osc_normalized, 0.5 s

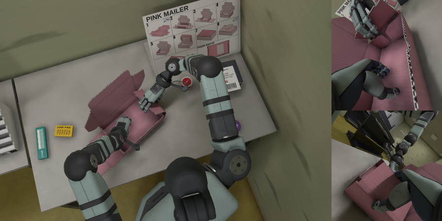R 456 -202 883, -2 31 -95, -6 95 31, 59, tips 12 3 104, 18 74 105, 3 74 105, -11 74 102. L 461 -68 815, 1 0 -100, -65 76 -1, 45, tips 13 -10 104, 18 -68 105, 3 -68 105, -10 -69 102. Base. Camera 75 55 2143, 24 -22 -95, -66 -75 0

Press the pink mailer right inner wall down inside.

[-0.004, 0.030, -0.050, -0.044, -0.005, 0.000, -0.18, 0.007, 0.074, 0.001, 0.000, -0.033, 0.001, 0.000, -0.021, -0.003, 0.000, -0.030, 0.000, 0.000, 0.000, 0.000, 0.000, 0.000, 0.000, 0.26, 0.006, -0.004, 0.006, 0.000, 0.000, 0.000, 0.000, 0.000, 0.000, 0.000, 0.000, 0.000, 0.000, 0.000, 0.000]
